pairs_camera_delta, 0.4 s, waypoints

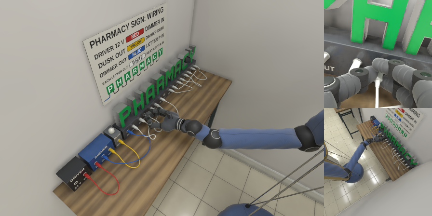R -67 43 974, -81 -19 55, 50 -71 50, 0, tips 0 -12 176, 15 0 174, -15 13 179. Base. Camera 1608, 1 -69 -72

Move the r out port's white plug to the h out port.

position x=-7 y=-3 z=+3 thumb thumb_x=+0 thumb_y=+22 thumb_z=-11 index index_x=+0 index_y=-9 index_z=-5 middle middle_x=+0 middle_y=-24 middle_z=-11 | base forward=-1 left=+0 turn_left=+0.0
